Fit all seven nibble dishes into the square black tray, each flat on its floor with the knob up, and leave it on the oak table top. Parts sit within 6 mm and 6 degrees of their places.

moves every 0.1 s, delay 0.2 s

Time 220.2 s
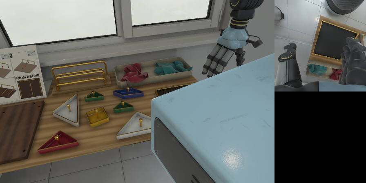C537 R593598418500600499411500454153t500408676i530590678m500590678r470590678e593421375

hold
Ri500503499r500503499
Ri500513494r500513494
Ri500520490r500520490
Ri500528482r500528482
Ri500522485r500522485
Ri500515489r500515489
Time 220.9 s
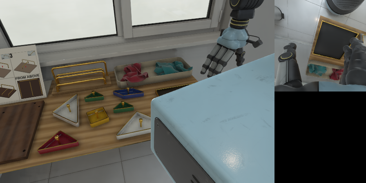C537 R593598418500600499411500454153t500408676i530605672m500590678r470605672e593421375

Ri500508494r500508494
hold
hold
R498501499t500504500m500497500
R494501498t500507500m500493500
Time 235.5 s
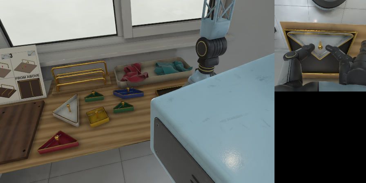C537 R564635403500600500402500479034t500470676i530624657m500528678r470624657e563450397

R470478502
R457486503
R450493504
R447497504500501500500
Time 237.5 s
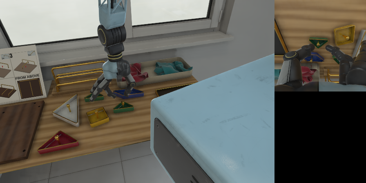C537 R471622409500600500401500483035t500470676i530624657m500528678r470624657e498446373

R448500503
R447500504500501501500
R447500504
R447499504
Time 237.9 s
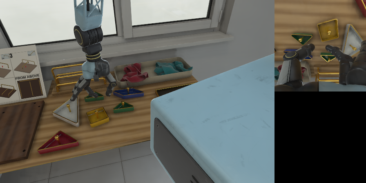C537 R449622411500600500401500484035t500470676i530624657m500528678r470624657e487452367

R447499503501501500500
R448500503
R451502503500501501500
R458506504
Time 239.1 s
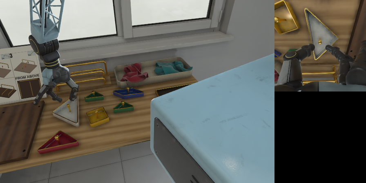C537 R405630414500600500401500487035t500470676i530624657m500528678r470624657e469481360

hold
hold
R500503499
R499506498
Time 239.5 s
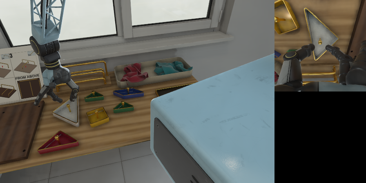C537 R406631414500600500401500487035t500470676i530624657m500528678r470624657e469481360

R499510498
R500513499
R500516499
R500515500
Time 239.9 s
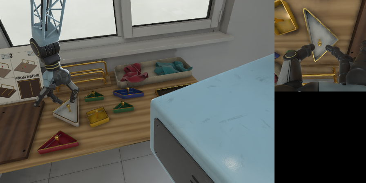C537 R405633414500600500401500487035t500470676i530624657m500528678r470624657e469483360

R500512500
R500508500
R500503500500500500500
hold
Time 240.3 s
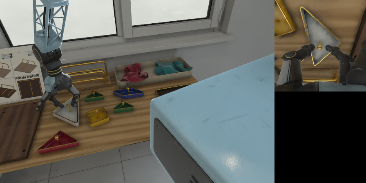C537 R405639414500600500401500487035t500470676i530624657m500528678r470624657e468488361

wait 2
Rt500504500m500497500
Rt500505500m500496500
Rt500505500m500496500
Rt500505500m500496500
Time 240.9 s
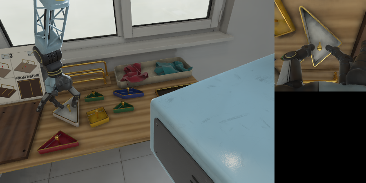C537 R405640414500600500401500487034t500470676i530624657m500527678r470624657e468489361

Rt500505500m500496500
Rt500505500m500496500
Rt500505500m500496500
Rt500505500m500496500
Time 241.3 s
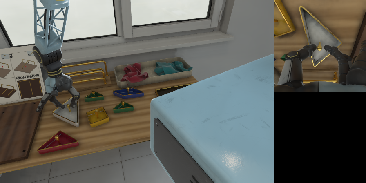C537 R405640414500600500401500487023t500476676i530624657m500522678r470624657e468489361

Rt500500499m500496500
Rt500499500m500496501
Rm500496501
Rm500495500
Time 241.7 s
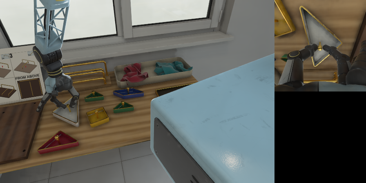C537 R405640414500600500401500487015t500480676i530624657m500518678r470624657e468489361

Rm500494500
Rt500507497i500498502m500489495r500498502
Rt500514495i500494505m500479490r500494505
Rt500520491i500493506m500472484r500493506
Rt500519492i500492506m500473486r500492506
Rt500519492i500492506m500473486r500492506
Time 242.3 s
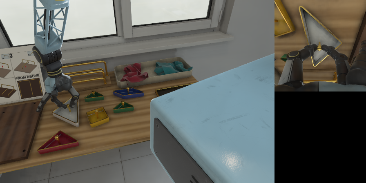C537 R405640413500600499401500487011t500479676i530623659m500513678r470623659e468489361

Ri500492506r500492506
Ri500492505r500492505
Ri500492505r500492505
Ri500492505r500492505
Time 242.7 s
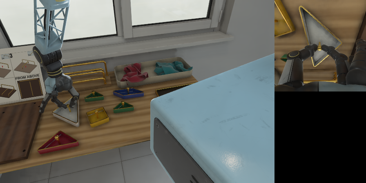C537 R405640414500600499401500487009t500480675i530613666m500513678r470613666e468489361

Ri500492505r500492505
Ri500492505r500492505
R501498500i500492504r500492504
R501495501
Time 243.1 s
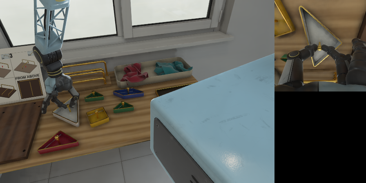C537 R405640414500600499401500487009t500480675i530604672m500513678r470604672e468489361

R500492501
R500487500i500497501r500497501
R500482499
R500474500
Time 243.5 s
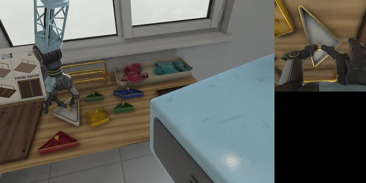C537 R406639414500600499401500487009t500480675i530596676m500513678r470596676e469488361

R502471500
R508468501
R518470501
R531477504
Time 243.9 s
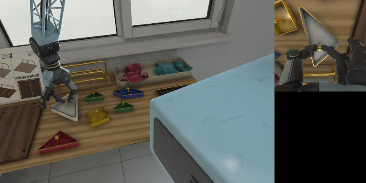C537 R405630414499600500401499487009t500480675i530594676m500513678r470594676e469480360

R542487505499501500500
R548495505
R548497504
R548498504e517481509
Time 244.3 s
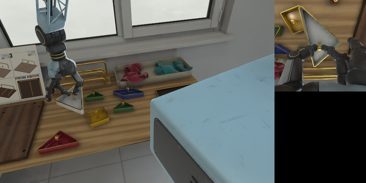C537 R417621415499600500401499487009t500480675i530594676m500513678r470594676e475466362

R548499504500501499500
R548499504
R548499504
R548499505
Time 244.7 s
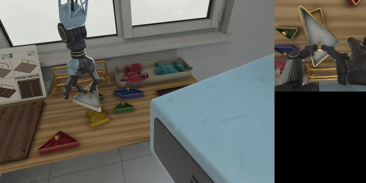C537 R437621416499600500401499488009t500480675i530594676m500513678r470594676e483457367

R548499505
R548499505
R548499504499501499500
R548499505
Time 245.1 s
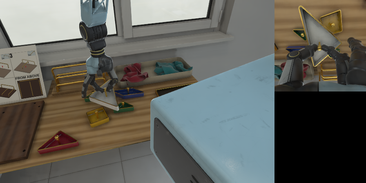C537 R457621418499600500401499488009t500480675i530594676m500513678r470594676e493451372

R548499505
R548499504
R548498504500501500500
R548498505
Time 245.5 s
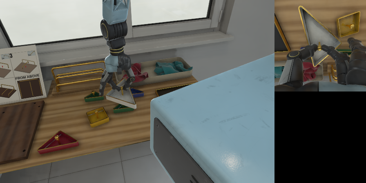C537 R477621420500600499401500489009t500480675i530594676m500513678r470594676e505447378

R549499505
R548499504
R548499504
R548499504500501499500
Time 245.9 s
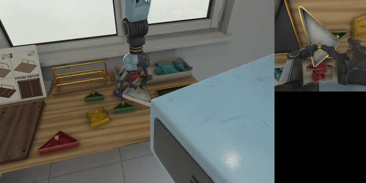C537 R497621422499600499401499490009t500480675i530594676m500513678r470594676e518444384

R548499504
R547499505
R548499505
R548499505
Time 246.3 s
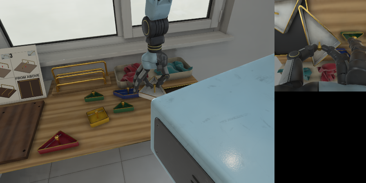C537 R517621424500600499400500491009t500480675i530594676m500513678r470594676e531442388

R547498504500501500500
R547499504
R547499504
R548499505e536500504
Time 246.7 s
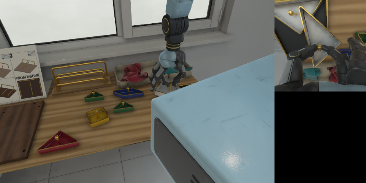C537 R537621426500600499400500491009t500480675i530594676m500513678r470594676e547441391

R548498505
R548499504500501500500
R547500503
R544501503
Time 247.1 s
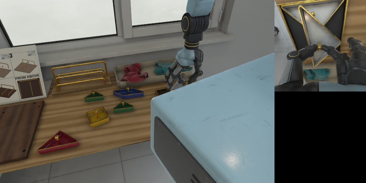C537 R557621428500600499400500492009t500480675i530594676m500513678r470594676e563441393

R538504503
R529509503
R521514502
R511516501
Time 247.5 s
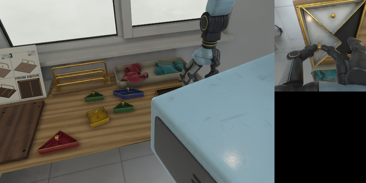C537 R575622429500600499400500492009t500480675i530594676m500513678r470594676e578442393

R503515500
R499510500
R499506499
hold
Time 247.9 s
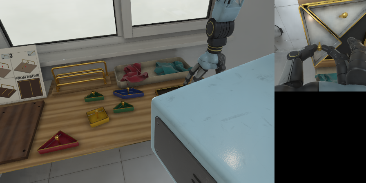C537 R581628429500600499400500492009t500480675i530594676m500513678r470594676e582448395

hold
hold
R500499500
hold
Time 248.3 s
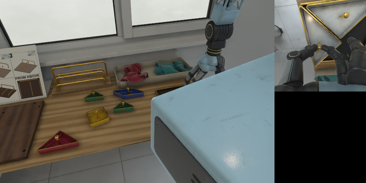C537 R580630429500600499400500492009t500480675i530594676m500513678r470594676e582450396

hold
R500499500
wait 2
R499500500
R498502501500501501500
R498504501
R500506500
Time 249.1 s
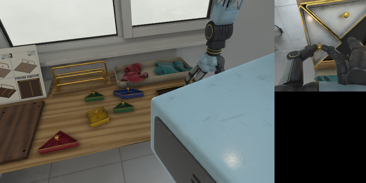C537 R580631429500600499400500492009t500480675i530594676m500513678r470594676e582450396

R499507499
R499506499
hold
R500500500
